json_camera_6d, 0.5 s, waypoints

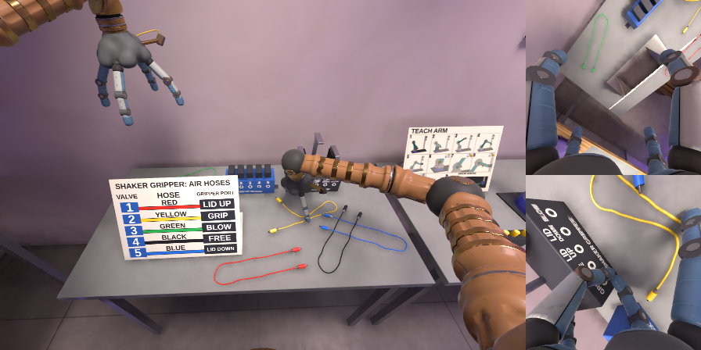R 163 64 969, 22 38 90, -96 25 13, 0, tips 0 -10 178, 136 0 166, 0 9 177, -134 0 166. L -362 -224 663, 0 72 69, 100 -2 3, 195, tips 0 110 179, 110 0 179, 0 -110 179, -110 0 179. Base. Camera 778, 0 -72 -70
{"right": {"position": [0.163, 0.064, 0.969], "rotation": [0.170, 0.892, -0.419, -0.960, 0.246, 0.134], "gripper": 0.000, "thumb": [0.000, -0.010, 0.178], "index": [0.136, 0.000, 0.166], "middle": [0.000, 0.009, 0.177], "ring": [-0.134, 0.000, 0.166]}, "left": {"position": [-0.362, -0.224, 0.663], "rotation": [-0.037, -0.694, 0.719, 0.999, -0.025, 0.027], "gripper": 0.195, "thumb": [0.000, 0.110, 0.179], "index": [0.110, 0.000, 0.179], "middle": [0.000, -0.110, 0.179], "ring": [-0.110, 0.000, 0.179]}, "base": [0.000, 0.000, 0.000]}

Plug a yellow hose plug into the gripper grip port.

{"right": {"position": [0.161, 0.056, 0.956], "rotation": [0.179, 0.892, -0.415, -0.960, 0.250, 0.125], "gripper": 0.000, "thumb": [0.000, 0.006, 0.171], "index": [0.139, 0.000, 0.163], "middle": [0.000, -0.011, 0.168], "ring": [-0.139, 0.000, 0.163]}, "left": {"position": [-0.361, -0.224, 0.664], "rotation": [-0.037, -0.695, 0.718, 0.999, -0.025, 0.027], "gripper": 0.195, "thumb": [0.000, 0.110, 0.179], "index": [0.110, 0.000, 0.179], "middle": [0.000, -0.110, 0.179], "ring": [-0.110, 0.000, 0.179]}, "base": [0.000, 0.000, 0.000]}
